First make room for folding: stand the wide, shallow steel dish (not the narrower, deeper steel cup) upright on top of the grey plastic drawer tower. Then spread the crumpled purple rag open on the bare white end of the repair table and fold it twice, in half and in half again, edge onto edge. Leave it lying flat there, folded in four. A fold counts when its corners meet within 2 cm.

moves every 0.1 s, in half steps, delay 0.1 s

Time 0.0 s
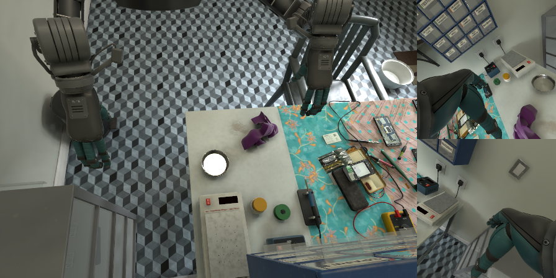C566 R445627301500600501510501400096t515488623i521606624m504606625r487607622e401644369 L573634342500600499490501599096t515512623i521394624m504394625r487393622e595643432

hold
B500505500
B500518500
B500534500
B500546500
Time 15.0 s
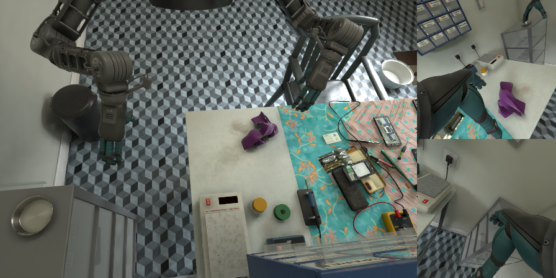C566 R449660316500600499483499401096t515476616i521618617m504618618r487619615e385646390 L589664365481598498532509594096t515512623i521394624m504394625r487393622e610668463

R586520556498476486500
R588524554499472484500
R591526550499472484500e517526507
R591528548499472484500
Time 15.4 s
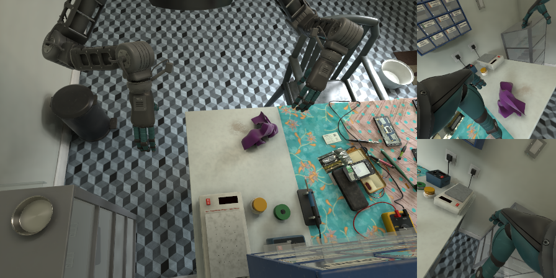C566 R469664328510600499501499400096t515476616i521618617m504618618r487619615e389653391 L589664365481598498532509594096t515512623i521394624m504394625r487393622e610668463

R589528548499472484500
R589530548499472484500
R589530548497472483500
R589528548497474483500
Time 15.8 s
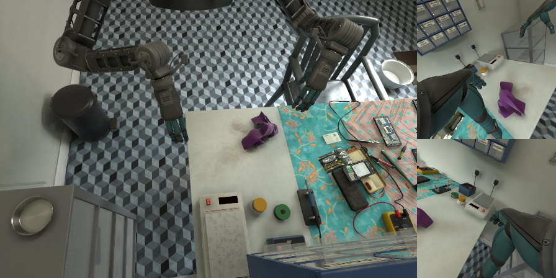C566 R489670339522598502522497402096t515476616i521618617m504618618r487619615e394659393 L589664365481598498532509594096t515512623i521394624m504394625r487393622e610668463

R591530548499474484500
R591530546499472484500e533524506
R589530546497472483500e532520506
R582528545496474485500
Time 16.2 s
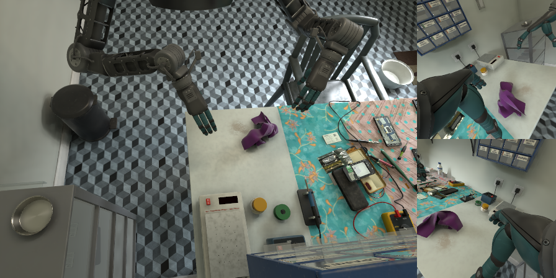C566 R509676350533594506540492409096t515476616i521618617m504618618r487619615e402665395 L589664365481598498532508594096t515512623i521394624m504394625r487393622e610668463

R550516529500484490500
R517504509
R500500498
hold
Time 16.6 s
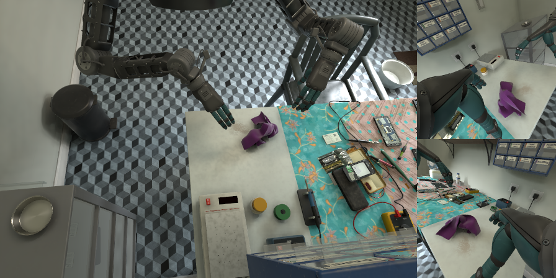C566 R521680356539592509551487415096t515476616i521618617m504618618r487619615e406668395 L589664365481598498532508594096t515512623i521394624m504394625r487393622e610668463

hold
hold
Rt500500501i500499500
Rt500503502i500496502m500498501r500499500
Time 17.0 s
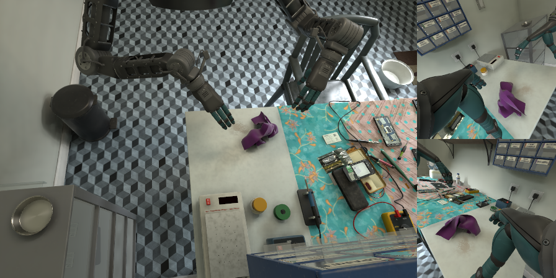C566 R521680356539592509550487415096t515476616i521618617m504618618r487619615e407668396 L589664365481598498532509594096t515512623i521394624m504394625r487393622e610668463

Rt502506505i500493505m500495504r500496502
Rt501510506i500488507m500491506r500492505
Rt502509505i500491505m500491506r500491506
Rt499506502m500493503r500492505
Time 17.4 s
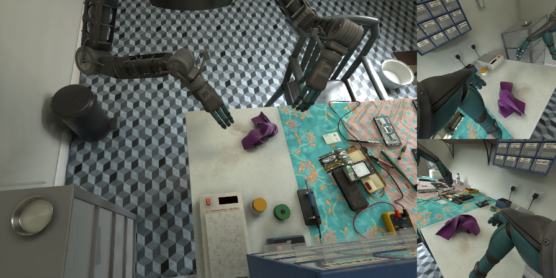C566 R521680356539592509550487415096t516483621i521608623m504611623r488613618e406668396 L589664365481598498532509594096t515512623i521394624m504394625r487393622e610668463

hold
Rm500499500r500498501
hold
hold
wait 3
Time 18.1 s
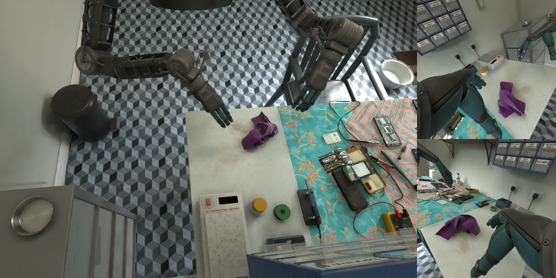C566 R521680356539592509550487415096t515488623i521604625m504606625r488607622e406668396 L589664365481598498532509594096t515512623i521394624m504394625r487393622e610668463

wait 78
L500500500500498500500t500499500i500501500m500501500r500501500
L494506497500484500500t500489501i500512501m500512500r500512500
L489514494502470502500t500488501i500514501r500512500
L485516495502464502500t500486501i500513500m500512500r500512500
L487516496502464500500t500487500i500512500m500512500r500512500
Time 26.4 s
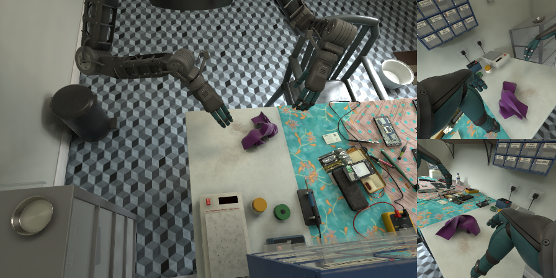C566 R521680356539592509550487415096t515488623i521604625m504606625r488607622e406668396 L588666364480598495517508598079t515501624i521407625m504405625r487405622e608669464

L487516494504464501500t500488500i500512500m500512500r500512500
L487518492504464501500t500488500i500512500m500512500r500512500
L487516494502464500500t500489500i500512500m500512500r500512500e476518498
L487516494502464502500t500490500i500512500m500512500r500512500
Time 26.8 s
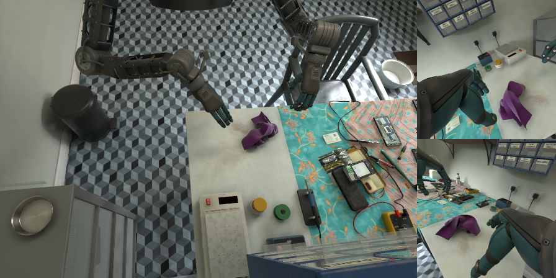C566 R521680356539592509550487415096t515488623i521604625m504606625r488607622e406668396 L585669363481598492490506599049t515486625i521423625m504420625r488420622e605672466

L485516493502464502500t500491500i500505500m500511500r500511500
L485516493502464500500t500492500i500504500m500505500r500505500
L485514493502466500500t500497500m500503500r500503500
L487516496502466500500t500499500m500502500
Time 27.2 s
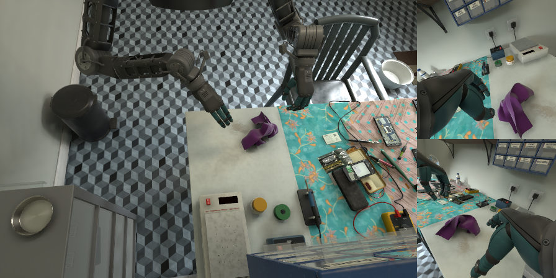C566 R521680356539592509550487415096t515488623i521604625m504606625r488607622e406668396 L582673361482598488463505593028t515475625i521432625m504432625r488431622e600676464

L486516498502464500500t501491498i500506499m500504499
L486516498502464500500t500499500i500501500m500501500
L486516498502464502500
L488516500502464502500
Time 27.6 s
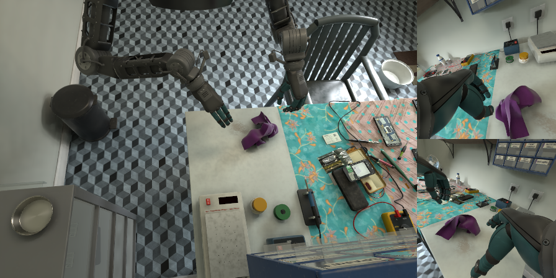C566 R521680356539592509550487415096t515488623i521604625m504606625r488607622e406668396 L579676360485598485439503579021t516471624i521435625m504434625r488432622e595679461

L487514502504464501500i500499500m500499500
L487516502502464500500
L487522506497466504500
L483530513491468505500e472512523
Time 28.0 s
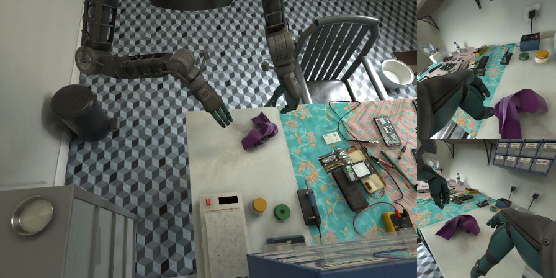C566 R521680356539592509550487415096t515488623i521604625m504606625r488607622e406668396 L577679360487597482420501560025t515473625i521434625m504433625r488432622e588683457

L480538523487470506500
L481542529483472507500
L480542533480472509500
L481540537480470509500
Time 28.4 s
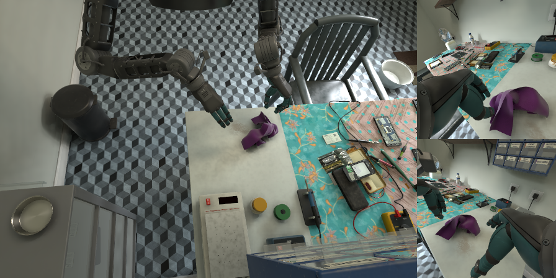C566 R521680356539592509550487415096t515488623i521604625m504606625r488607622e406668396 L573687365488594468408502540025t515473625i521433625m504433625r488432622e581685466

L483542542480470509500
L483542538481472507500
L486542522485480504500e478490547
L489538504491490503500
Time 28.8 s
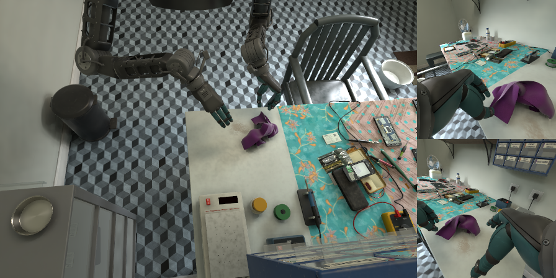C566 R521680356539592509550487415096t515488623i521604625m504606625r488607622e406668396 L569696372491588453402501519025t515473625i521433625m504433625r488432622e572684483

L496522497
hold
L500502500
hold
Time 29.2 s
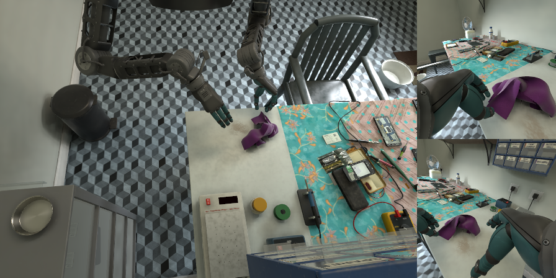C566 R521680356539592509550487415096t515488623i521604625m504606625r488607622e406668396 L569700372492586450401500517025t515473625i521433625m504433625r488432622e571683486

hold
hold
hold
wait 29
L499512494t500497500i500501500m500501500r500502500
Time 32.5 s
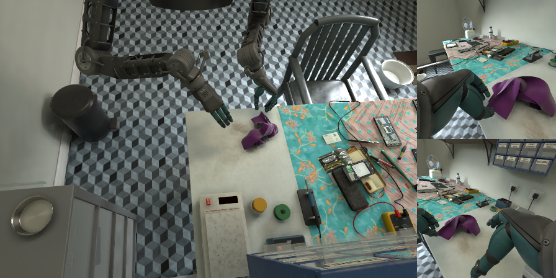C566 R521680356539592509550487415096t515488623i521604625m504606625r488607622e406668396 L569700372492586450401500517025t515473625i521433625m504433625r488432622e571683485

L496526487t501491498i500504499m500502499
L495530483t500495499i500502500m500501500
L497528483t500491498i500505499m500503499
L500518490t499504501i500499501m500501501
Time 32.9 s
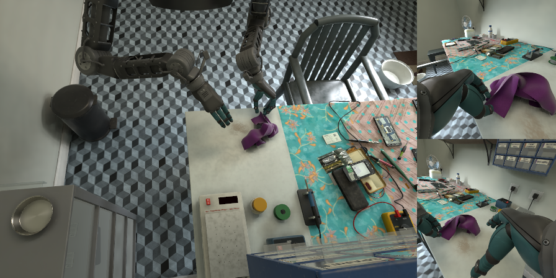C566 R521680356539592509550487415096t515488623i521604625m504606625r488607622e406668396 L568704370492587451401500517017t516467623i521436625m504434625r488434622e570684484

hold
hold
hold
hold
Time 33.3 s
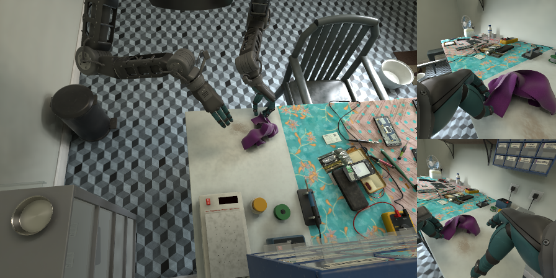C566 R521680356539592509550487415096t515488623i521604625m504606625r488607622e406668396 L568706369492587451401501517020t515471624i521435626m504435626r488436621e569684483

Lr499498501
hold
Lr499497501
hold
L498504502r500497502
hold
Lr500497502
hold
hold
hold
Lr499496501
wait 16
Lr500496502
hold
hold
hold
hold
Lr499496501
hold
hold
Lr499496502
hold
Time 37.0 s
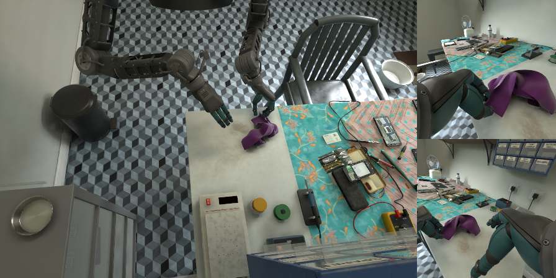C566 R521680356539592509550487415096t515488623i521604625m504606625r488607622e406668396 L568706369492587451401501517020t515471624i521435626m504435626r487435622e569684483

hold
Lr499495501
hold
hold
hold
hold
hold
hold
hold
hold
Lr500496502
hold
hold
hold
hold
hold
hold
Lr499496502
hold
hold
hold
hold
hold
Lr499495501
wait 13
Lr500496502
hold
L504506501
L508506501
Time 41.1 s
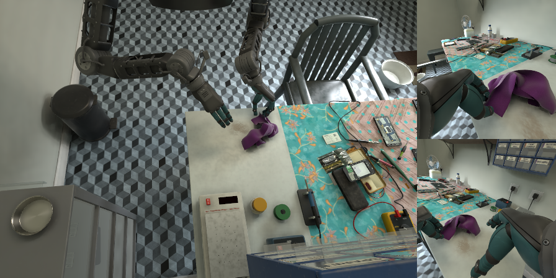C566 R521680356539592509550487415096t515488623i521604625m504606625r488607622e406668396 L568706369492587451401501517020t515471624i521435626m504435626r488435622e569684483

L508504501
hold
Lr499494501
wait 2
Lr499495501
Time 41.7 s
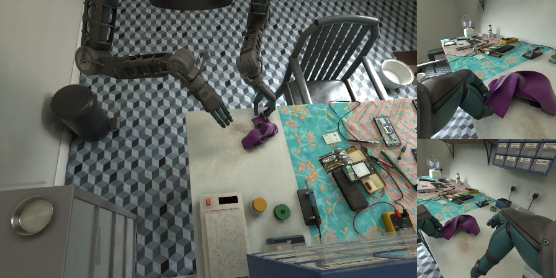C566 R521680356539592509550487415096t515488623i521604625m504606625r488607622e406668396 L569706369492586450401500517020t515471624i521435626m504435626r488434621e570684484

hold
hold
Lr499496502
hold
hold
Lr499496501
hold
Lr499497501
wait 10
Lr499498502
hold
hold
Lr499497501
hold
hold
hold
hold
Lr500497500
hold
hold
hold
hold
hold
hold
hold
L500504502r499498501
hold
hold
Lr499498502
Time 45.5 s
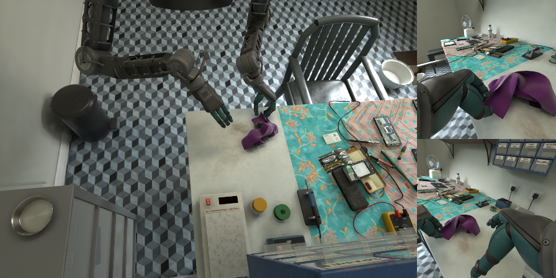C566 R521680356539592509550487415096t515488623i521604625m504606625r488607622e406668396 L569706369492586450401501517020t515471624i521435626m504435626r487435622e570684484

hold
Lt500495500i500506500m500506500r500504501
L498504502r500506500
L495502503t500495500i500507499m500506499r500506499
Lt500495500i500507499m500506499r500507499
L498502502t500496500i500506500m500506500r500505500
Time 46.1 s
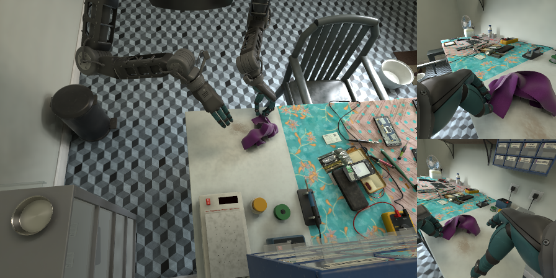C566 R521680356539592509550487415096t515488623i521604625m504606625r488607622e406668396 L569706369492587451401501517008t515466624i521442625m504442625r487441622e570684484

Lt500495500i500505500m500505500r500504500
Lt500495500i500505500m500505500r500505500
Lt500495500i500506499m500506500r500505500
Lt500493500m500506500r500505500
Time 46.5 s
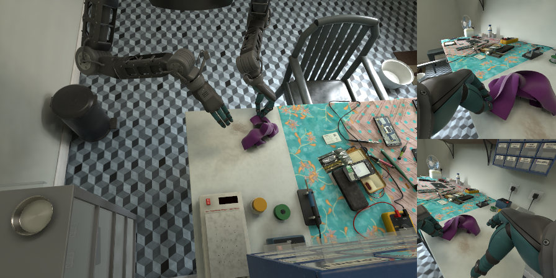C566 R521680356539592509550487415096t515488623i521604625m504606625r488607622e406668396 L569706369492587451401500517000t515462625i521447626m504448626r488447621e570684484

Li500505498r500505500
Lt501485495i499509497m501505497
Lt502478491i498513494m501507495
Lt501480493i498512495m501508496
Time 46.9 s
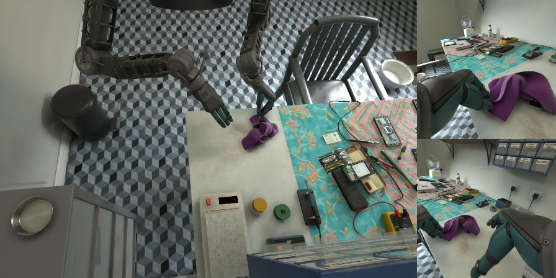C566 R521680356539592509550487415096t515488623i521604625m504606625r488607622e406668396 L569706369492587451401500517000t515461626i522449626m504450627r488453621e570684484

hold
hold
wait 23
R490500498503512496500t500517502i500490501m500489500r500489500 L500468478505502495500e505512458
R481502495505526493500t500518502i500488501m500488500r500488500 L500436455512506490500e507522416
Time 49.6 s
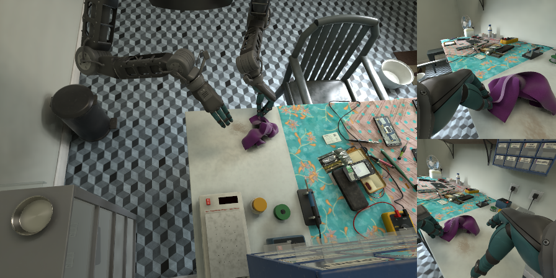C566 R521680356539592509550487415096t515488623i521604625m504606625r488607622e406668396 L569706369492587451401500517000t515460626i521449626m504450627r488453621e570684484

R477500490508530491500t500515501i501489500m500488500r500489500 L498420443514510488500t501480493i498513495
R480500488508530489500t500511500i501491499m500488500r500489500 L495420446513510486500
R481502493506530487500t500512500i500490500m500488500r500489500 L490418454513512482500t502479493
R485502495504530487500t500512500i500489500m500488500r500489500 L485414459514514480500t502478492i500513495e509498392
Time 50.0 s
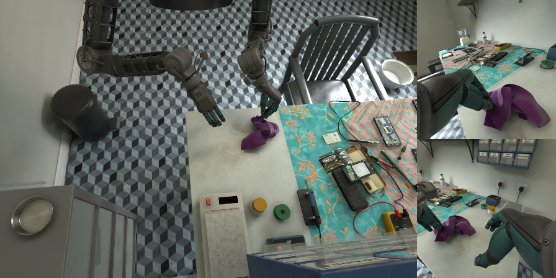C566 R517680354546589505531489405068t515507625i521589626m504591625r488591622e405672401 L568691359497591459403507523000t515460626i520450626m504451627r488453621e570688464

R487502496503530484500t500510500i500488500m500488500r500488500 L479410460512516476500e511490390
R489502494501532482500t500509500i500488500m500488500r500488500 L479408460511516473500t502477492m500508496e509482392
R489504496501532482500t500503499i500497499m500499499r500493500 L474408463511516473500t502476491i498514494e502476395
R490502496501530482500t501516496i500491498m500496499r500495500 L472408465511518473500e474478406
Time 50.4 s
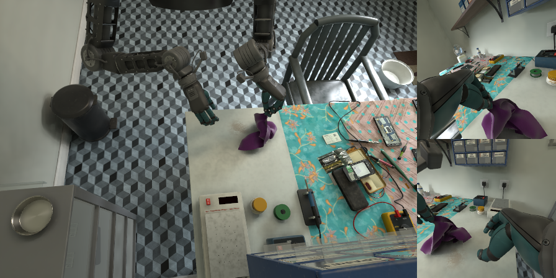C566 R514680352557582495507490401039t515521625i521574626m504575625r488576622e406677409 L565672351509594467409521535000t515460626i522450626m504451627r488453621e572686440

R491502494501530482500t500503499i500496500m500498500 L472406465511518473500t503476491e441480417
R489502494501532484500t501514496i500490498m500493499 L472406465511516473500t504476491i502515494m502508496e434476424
R489504494501532484500t499497501i500501500m500500501 L471408467511516473500t504475491e442468427
R491504494501530482500t499493502i500504501m500499501 L473408467511518473500t504474490e454462429
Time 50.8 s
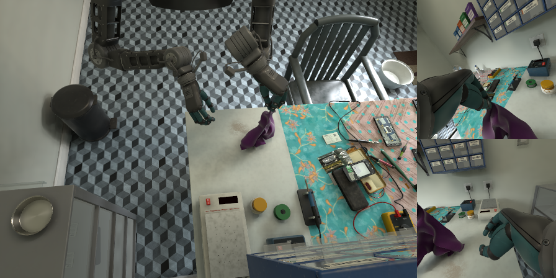C566 R512680351564574482482491402023t516531622i521566624m504571625r488571622e409682418 L559652343524593473419534548000t513459626i517450625m503451627r488453621e562681421

R493502495501530482500 L474408465511518471500i502515493m501508495e463456431
R491502494499532482500m500499500 L472408465509518471500t504473489e471450432
R491502494499532482500 L471408467509518473500t504472489i501516493e479446435
R493502495501528484500 L475416469510516475500m500510495e486444441
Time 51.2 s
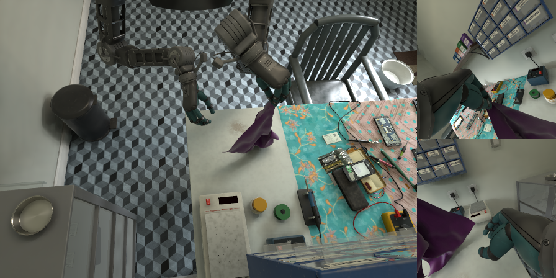C566 R510680349568565466459496409031t515524624i521570625m504570626r488571622e414686427 L554632336540589477435545561000t514459626i520450625m504450627r488453621e553671405

R496502497502518490500 L485448481507510485500i499517493
L495482493t504471488
L500500500
L500502500498500500500t504470487i498517492m503509495
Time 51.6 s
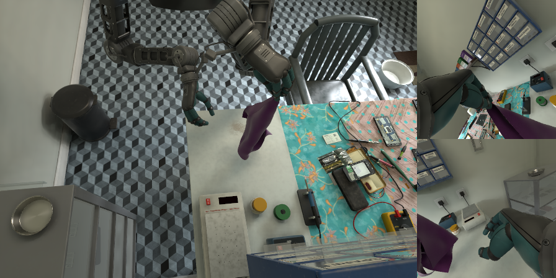C566 R509680348567560457446500416031t515524624i521570625m504570625r488571622e418688432 L551620332548585478446549568000t514459626i521451625m502452626r488453621e551663397

hold
Lt504469486
Lt504468486m501510494
Li496517492m501511494
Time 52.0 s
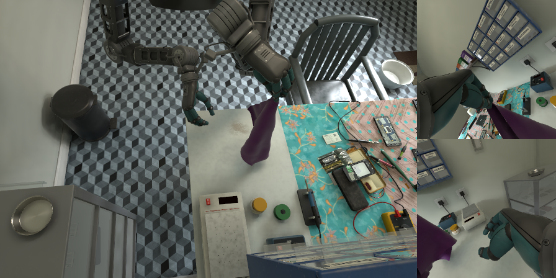C566 R509680348567560457446500416031t515524624i521570625m504570625r488571622e418688432 L551620331548585477446549568000t514458626i523451625m504451627r488453621e552663397

Lt504468486
Lt504468485i496518491
hold
hold
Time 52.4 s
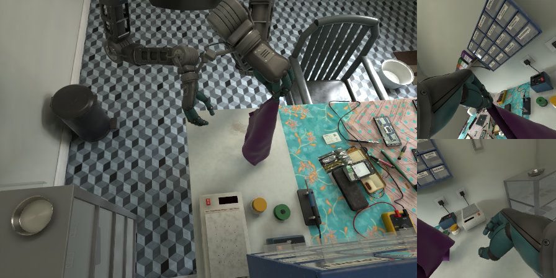C566 R509680348567560457446500416031t515524624i521570625m504570625r488571622e418688432 L551620331548585477446549568000t514457625i522451625m502452626r488453621e552663397

hold
hold
hold
hold
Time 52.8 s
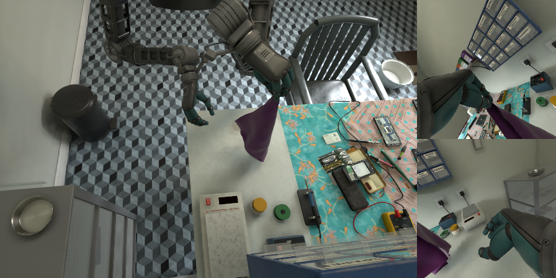C566 R509680348567560457446500416031t515524624i521570625m504570625r488571622e418688432 L551620331548585477446549568000t514456625i522450625m502452626r488453621e552663397

hold
hold
hold
hold
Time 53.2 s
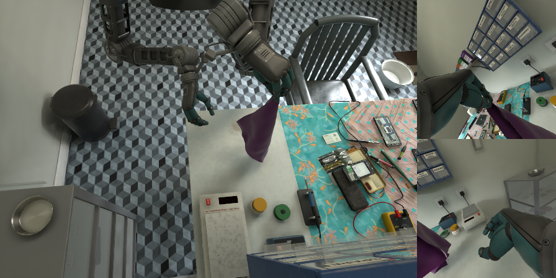C566 R509680348567560457446500416031t515524624i521570625m504570625r488571622e418688432 L551620331548585477446549568000t514456625i522450625m502452626r488453621e552663397

hold
hold
hold
hold
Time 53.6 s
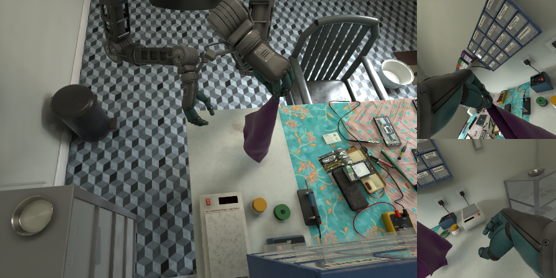C566 R509680348567560457446500416031t515524624i521570625m504570625r488571622e418688432 L551620331548585477446549568000t514456625i522450625m502452626r488453621e552663397

hold
hold
hold
hold
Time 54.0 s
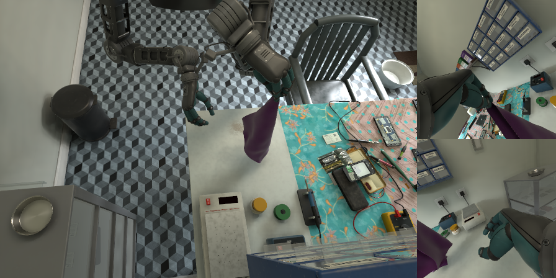C566 R509680348567560457446500416031t515524624i521570625m504570625r488571622e418688432 L551620331548585477446549568000t514456625i522450625m502452626r488453621e552663397

hold
hold
hold
hold
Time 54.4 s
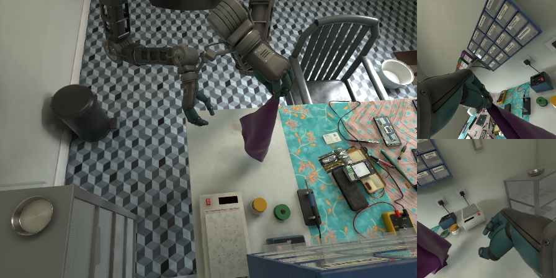C566 R509680348567560457446500416031t515524624i521570625m504570625r488571622e418688432 L551620331548585477446549568000t514456625i522450625m502452626r488453621e552663397

hold
hold
hold
hold
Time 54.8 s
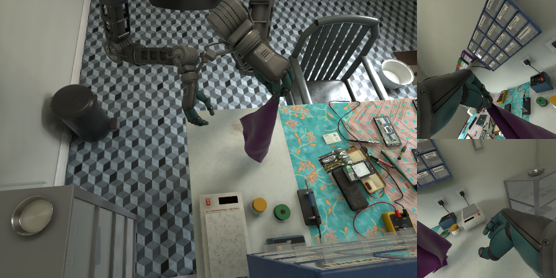C566 R509680348567560457446500416031t515524624i521570625m504570625r488571622e418688432 L551620331548585477446549568000t514456625i522450625m502452626r488453621e552663397

hold
hold
hold
R507500495498504498500 L496500497489494506500e504500499
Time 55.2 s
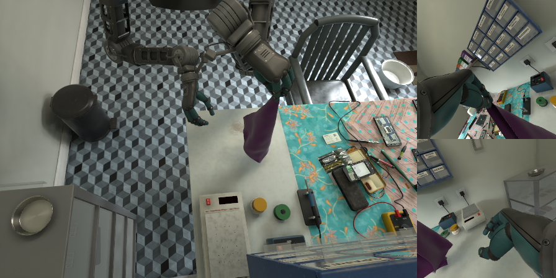C566 R509680348567560457446500416031t515524624i521570625m504570625r488571622e418688432 L551620331548585477446549568000t514456625i522450625m502452626r488453621e552663397

R512500490498510498500 L491500492478488512500e508500499
R516500489498512498500e522500488 L490500490473488516500e510500500
R518498489496510497500e518498481 L490500490473488516500e510500500
R514500488496510497500e518498481 L490500490473486516500e508500499
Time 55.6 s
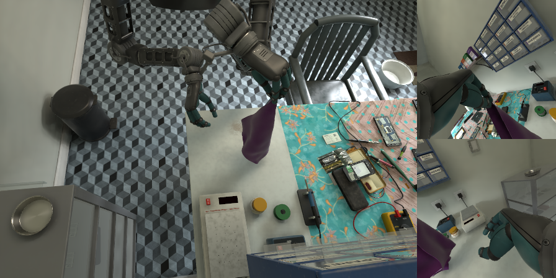C566 R512680346565559452441500419031t515524624i521570625m504570625r488571622e422688430 L549620330543584467436554555000t514456625i522450625m502452626r488453621e553663397

R514500490498512498500e519498483 L488500490473486514500e504500501
R516498491498512498500e522498488 L488500490473488514500e499502504
R516500491498510498500e527500495 L488502490473488516500e500502502
R516500491499510496500e529502499 L488502490473488516500e500502502
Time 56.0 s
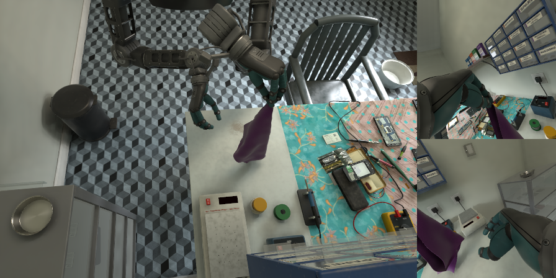C566 R515680343562556446434500425031t515524624i521570625m504570625r488571622e426688427 L546620327537581455426555537000t514456625i522450625m502452626r488453621e554663397

R514500490496510497500 L490502490473488514500e502500500
R509498493498508498500 L493500495484492507500e504500499
L498500498495498503500
R500500500500500500500
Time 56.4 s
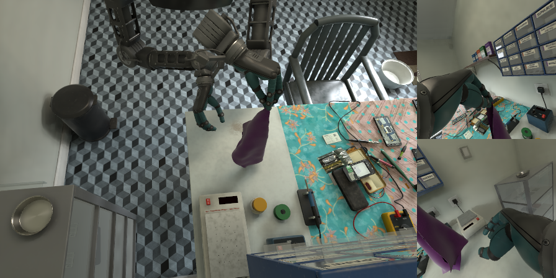C566 R517680341560555441430500429031t515524624i521570625m504570625r488571622e432688427 L544620325535576446419554524000t514456625i522450626m502452626r488453621e554663397

L500500500500500500500
hold
hold
hold
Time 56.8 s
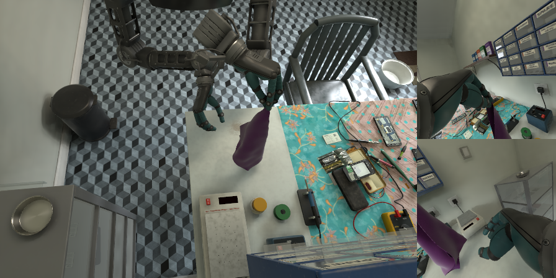C566 R517680341560555441430500429031t515524624i521570625m504570625r488571622e432688427 L544620325534576446419554524000t514456625i522450626m502452626r488453621e554663397

L502500500
hold
hold
hold
